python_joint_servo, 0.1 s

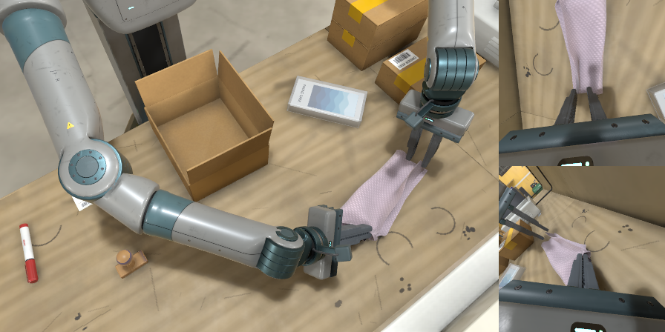R joints 73 13 -84 52 123 -45 -19, 796 93 26, 15 81 -57, 63 -52 -58, 2. L joints 101 37 -118 82 -87 65 -30, 740 307 49, 17 4 -98, -95 -27 -18, 25. Torso joints 664. Camera 885 -258 809, -40 27 -88, 57 82 -1
right.servo_j([1.271, 0.222, -1.463, 0.906, 2.155, -0.788, -0.340])
right.gripper.move(0.002)
left.servo_j([1.767, 0.649, -2.064, 1.425, -1.513, 1.129, -0.528])
left.gripper.move(0.025)
torso.move(0.664)

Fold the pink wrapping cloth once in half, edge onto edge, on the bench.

right.servo_j([1.271, 0.222, -1.464, 0.907, 2.155, -0.787, -0.337])
right.gripper.move(0.000)
left.servo_j([1.808, 0.675, -2.053, 1.454, -1.497, 1.169, -0.536])
left.gripper.move(0.030)
